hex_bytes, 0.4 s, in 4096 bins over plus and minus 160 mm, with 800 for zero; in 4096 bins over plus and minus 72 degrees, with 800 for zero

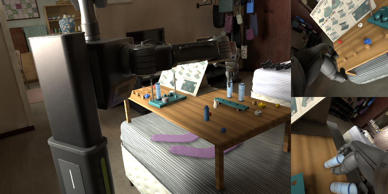R 425 397 1291, 0 100 -1, 35 1 94, 47, tips 13 9 105, 20 69 106, 5 69 105, -8 34 56, -18 32 50. L -181 346 1480, 0 100 0, -79 0 -62, 24, tips 13 -14 90, 13 -64 91, 5 -37 62, -8 -34 56, -18 -33 50. Base. Camera 698, -3 31 95, 99 10 0

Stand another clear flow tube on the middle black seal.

80380B80B8008008008D37FF8538008007B98008007BE800800800800800800800800800800800800800B43800800800800800800800800800800800800800800800800800800
